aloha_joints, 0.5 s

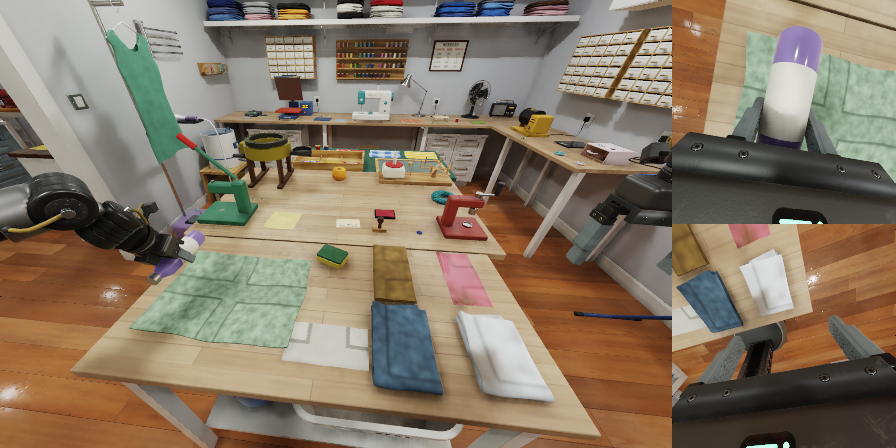R joints 150 40 -130 106 -84 42 142, 453 -358 331, 0 0 -100, 0 -100 0, 110. L joints 114 76 -112 109 -64 -11 -57, 532 517 126, 50 2 -87, 4 -100 0, 50. Torso joints 655. Base. Camera 137 15 568, 81 14 -57, 17 -99 0
[1.987, 1.328, -1.959, 1.900, -1.122, -0.192, -0.995, 0.45, 2.619, 0.697, -2.266, 1.850, -1.463, 0.732, 2.484, 1.00, 0.655, 0.000, 0.000, 0.000]

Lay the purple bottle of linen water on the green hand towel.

[1.803, 1.348, -2.077, 1.810, -0.812, -0.249, -1.146, 0.36, 2.619, 0.700, -2.266, 1.853, -1.462, 0.730, 2.486, 1.00, 0.656, 0.000, 0.000, 0.000]
